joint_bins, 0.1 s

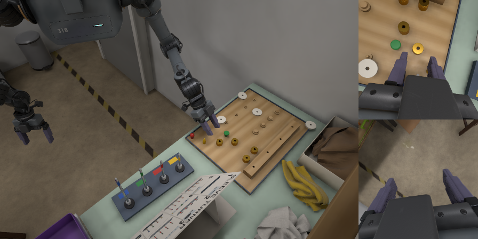R joints 56 72 -93 134 -62 -45 152, 303 -301 832, 25 -5 -97, -18 -98 0, 94. L joints -17 20 7 115 7 -68 33, 445 443 833, 52 36 -78, 57 -82 0, 43. Torso joints 433. Base. Camera 996 168 1632, -62 14 -77, 25 97 -2

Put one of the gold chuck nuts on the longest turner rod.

128 128 128 128 128 128 128 255 129 128 128 125 128 130 128 116 128 128 128 128
